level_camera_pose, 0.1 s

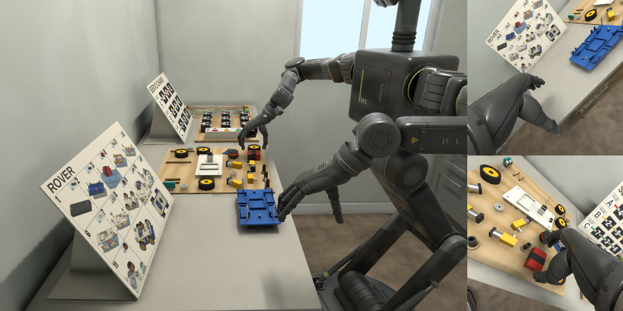R 81 490 1311, 0 100 0, -100 0 3, 68, tips 15 7 124, 24 90 126, 6 90 125, -10 40 66, -22 39 60. L 166 399 644, 0 100 0, 97 0 -23, 96, tips 15 12 123, 21 -106 124, 4 -106 125, -13 -107 122, -28 -104 102. Base. Camera 551, 0 38 93, 100 0 0
R520622578500600500400500503068t500500500i500500500m500500500r500500500l500500500 L542600411500600500597500477096t500500500i500500500m500500500r500500500l500500500 B500500500

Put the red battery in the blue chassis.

R520623578500600500400500503066t500499500i500497500m500498500r501500500l501500500
